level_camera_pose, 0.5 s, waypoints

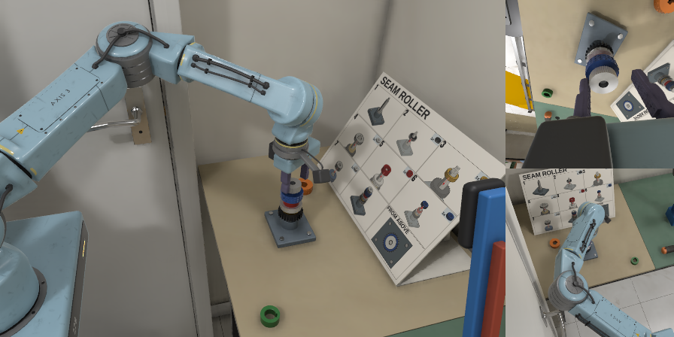R 72 531 656, -2 100 0, 68 1 73, 55. Base. Camera 668, 0 60 80, 100 0 0
R518633414498600500568501573055 B500500500

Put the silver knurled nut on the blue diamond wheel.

R518633414498600499525501597055 B500499500
